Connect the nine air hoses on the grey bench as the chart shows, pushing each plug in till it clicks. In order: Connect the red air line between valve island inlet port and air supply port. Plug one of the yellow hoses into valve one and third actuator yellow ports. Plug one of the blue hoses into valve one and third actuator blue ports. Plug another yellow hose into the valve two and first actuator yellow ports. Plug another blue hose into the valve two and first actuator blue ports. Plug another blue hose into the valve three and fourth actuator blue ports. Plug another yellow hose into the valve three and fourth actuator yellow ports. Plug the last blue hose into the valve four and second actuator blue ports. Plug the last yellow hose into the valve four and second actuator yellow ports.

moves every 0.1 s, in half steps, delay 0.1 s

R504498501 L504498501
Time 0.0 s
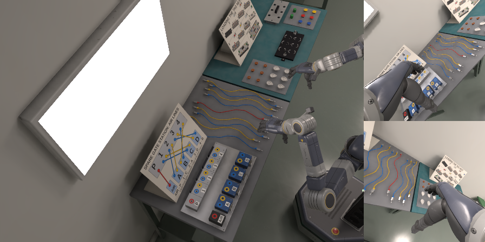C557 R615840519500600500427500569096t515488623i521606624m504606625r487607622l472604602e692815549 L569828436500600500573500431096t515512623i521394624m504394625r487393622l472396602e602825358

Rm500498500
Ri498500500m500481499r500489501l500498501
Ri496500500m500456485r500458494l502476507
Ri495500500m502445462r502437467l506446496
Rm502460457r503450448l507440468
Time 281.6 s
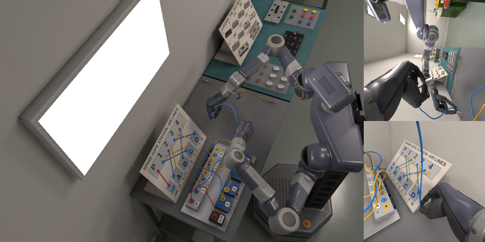C557 R502870490488590459403481485000t513537624i516557626m507545562r490543556l478542551e589827572 L532830447475557578422536449000t517465606i519446607m506455563r490457556l478458551e566829337

R479506441487500483500 L467512410512494531500
R479508441487500483500 L470524416511496529500
R479512441489500485500e448510463 L474542427511498527500
R483514443490500488500 L478554438511498525500
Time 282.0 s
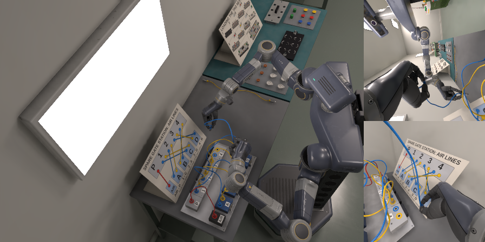C557 R498872477500586450401493486000t513537624i516557626m507545562r490543556l478542551e577830565 L524832427460542582418523448000t517465606i519446607m506455563r490457556l478458551e578841331

R488520447494500489500 L482566447510498522500
R494526448496498491500 L486576456509500518500
R504528452497498495500 L490580467507502514500
R511528457498500498500e478506477 L493580476506502511500
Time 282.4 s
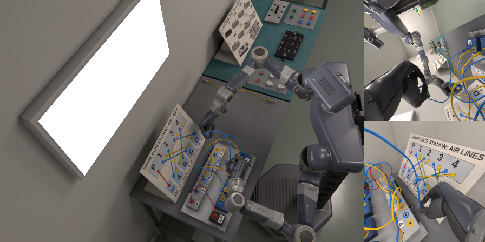C557 R495877464509583445401501486000t513537624i516557626m507545562r490543556l478542551e567832557 L519845415453527584415513449000t517465606i519446607m506455563r490457556l478458551e585857332

R518524461e480498478 L497580485504500509500
R524516464e487496485 L499578494
R526510473e490496488 L502572498
R522506480e493498493 L502564500t502487493i502511493
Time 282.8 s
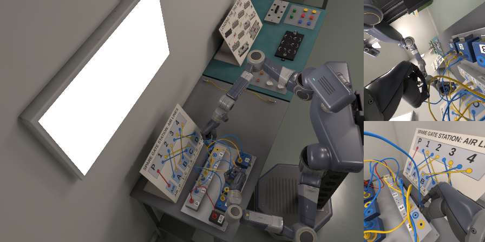C557 R498882455510583445401502486000t513537624i516557626m507545562r490543556l478542551e563833553 L518863411452520586414509450000t517465606i519446607m506455563r490457556l478458551e589868335

R515502487e495498493 L502550502t501491496i501508496l500500499
R512500492 L502538502t502492496i501507496e501512504
L502524502t502493497i501506497
L502510500t501492496i501507496l501500500
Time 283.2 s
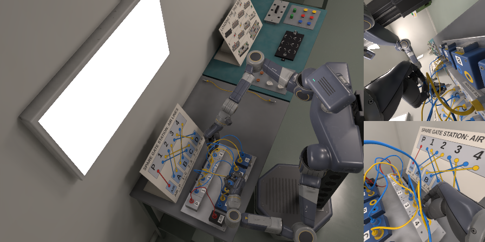C557 R501883451510583445401502486000t513537624i516557626m507545562r490543556l478542551e562832551 L518875411452520585414510450000t517465607i519445608m506455563r490457556l478458550e591873337

Lt501493496
hold
L502498502i501507497
hold
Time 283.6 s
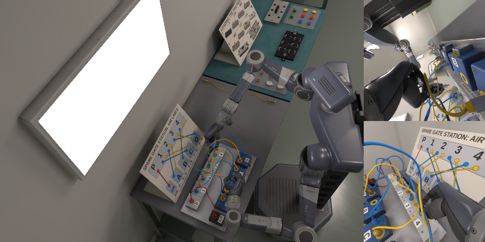C557 R501883451510583445401502486000t513537624i516557626m507545562r490543556l478542551e562831551 L518876411452521585414509450000t517465606i519445608m506455563r490457556l478458550e591873337

hold
hold
R504500503 L504498503
R503500505 L503498505
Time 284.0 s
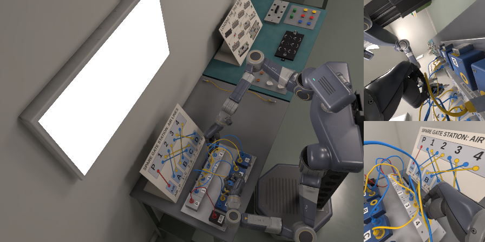C557 R501883451510583445401502486000t513537624i516557626m507545562r490543556l478542551e562831551 L518876411452521585414509450000t517465606i519445608m506455563r490457556l478458550e591873337

hold
hold
hold
R504506501498500498500 L504510503498500500500
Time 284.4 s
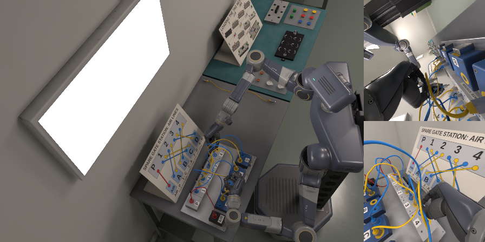C557 R501883452510583445401502486000t513537624i516557626m507545562r490543556l478542551e563831552 L518876411452521585414509450000t517465606i519445608m506455563r490457556l478458550e591873337

R504514501497500495500 L504522503496500499500
R502518500496500497500 L502534502494500499500
R502518500 L502542500494500499500
R504512501 L502540500494500499500
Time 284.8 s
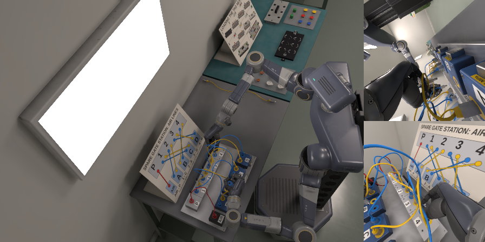C557 R502886452511582443401504486000t513537624i516557626m507545562r490543556l478542551e563834552 L518882412452524585414508449000t517465606i519445608m506455563r490457556l478458550e591874338

R504504501 L502530500
L504518503
L504510503
hold
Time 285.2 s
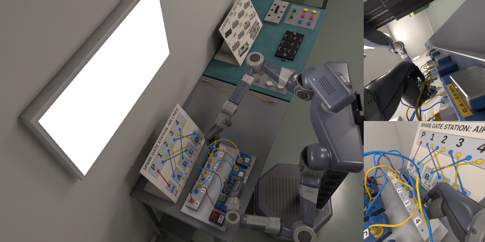C557 R502888452511582443401504486000t513537624i516557626m507545562r490543556l478542551e563835552 L518888412453525584414508449000t517465606i519445608m506455563r490457556l478458550e592875339

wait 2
L502498500
hold
R502500500500500498500
R502504500 L502502500498500500500
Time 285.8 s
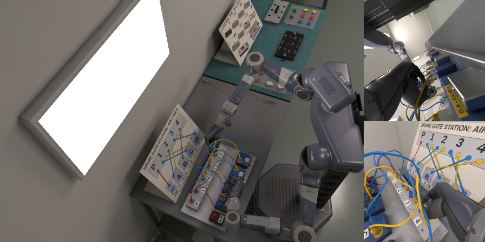C557 R502888452511582443401504486000t513537624i516557626m507545562r490543556l478542551e563835552 L518889411453526584414508449000t517465606i519445608m506455563r490457556l478458550e592876339

R502508500 L500504500
R502510500 L500508500
R502512500 L502512500
R504518503 L502514500
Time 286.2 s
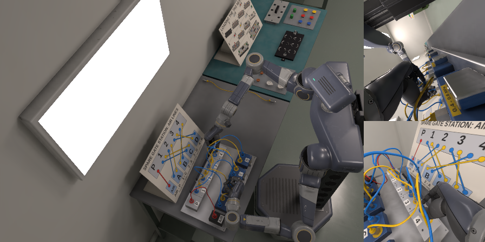C557 R502889451512582443401505485000t513537624i516557626m507545562r490543556l478542551e562836551 L518890411453526584414508449000t517465606i519445608m506455563r490457556l478458550e591876339

R504522503 L500516498t502492496i502508495
R502524502 L498518498498500500500t502490496i502509495
R502520502 L496514499t503489495i502510494
Lt503488494i502512492
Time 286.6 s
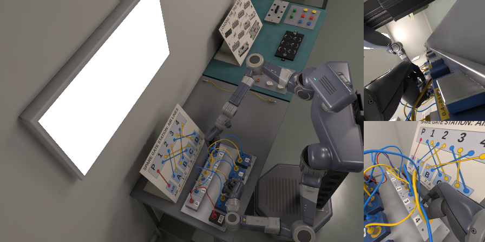C557 R502891451511581443401504486000t515537625i517557626m507545562r490543556l478542551e562838551 L518892411453526584414507449000t516464606i519444609m506455563r490457556l478458550e591876340

Lt504487493i503514491
L498510498t504485492
hold
Li503515490
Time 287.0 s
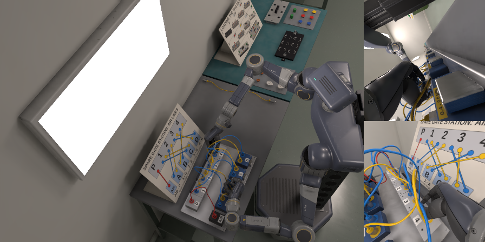C557 R502891452511581443401504486000t515537625i517557626m507545562r490543556l478542551e562838551 L518892411453526584414507449000t515464606i518444609m506455563r490457556l478458550e591876340

R504518501
R504522503
R505526503
R505528503t500511496i501490496 L496510497
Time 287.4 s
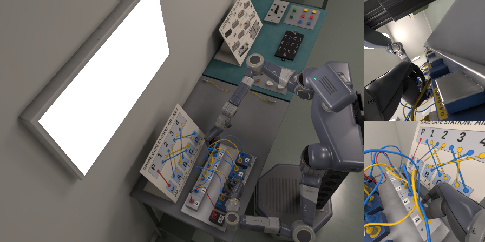C557 R502892452511581442401503486000t516537625i517557626m507545562r490543556l478542551e562838552 L518892411453526584414507449000t515464606i519444609m506455563r490457556l478458550e591876340

R506528501t500509497i501492497m500500502r500500502l501499502 L496514497
Rm500499503r500499503 L497518495
R504518499 L497520493
R501510496t499509498m500499503r500500502l500499502 L497520493
